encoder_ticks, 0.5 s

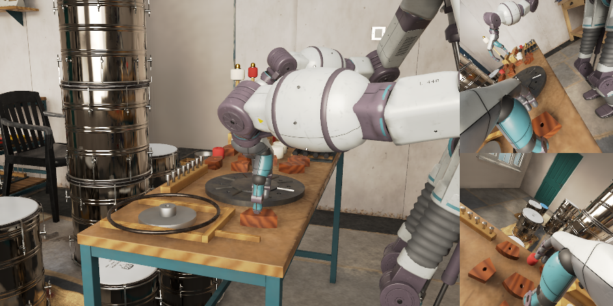R joints 36 51 -43 119 25 -70 48, 602 -222 135, 0 0 -100, 100 8 0, 80, tips 21 8 153, 30 108 155, 6 109 154. L joints -6 53 -1 116 82 -68 -66, 383 338 63, 0 0 -100, -18 98 0, 74, tips 22 -11 153, 30 -105 154, 6 -106 155. Torso joints 540. Camera 103 1283 390, 34 -91 -22, -94 -35 1
2457,2623,1559,3397,2335,1256,2589,80,21,8,153,30,108,155,6,109,154,1976,2648,2034,3371,2976,1270,1299,74,22,-11,153,30,-105,154,6,-106,155,540

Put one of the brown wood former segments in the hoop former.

2457,2623,1559,3397,2335,1256,2589,80,22,8,153,30,108,155,6,108,154,1985,2627,2006,3334,2959,1288,1268,75,22,-11,153,30,-105,154,6,-106,154,540
